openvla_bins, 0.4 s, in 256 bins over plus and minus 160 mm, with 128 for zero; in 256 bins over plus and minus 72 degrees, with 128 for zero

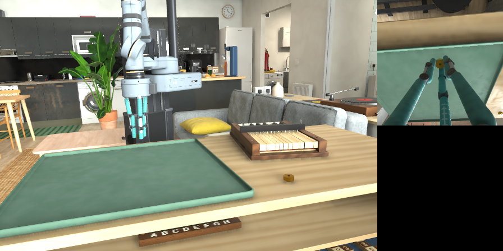R -177 31 1010, 4 98 21, 61 -18 77, 25. Base. Camera 303, -4 -98 -21

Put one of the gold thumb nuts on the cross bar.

178 106 127 127 99 122 31 128 128 128
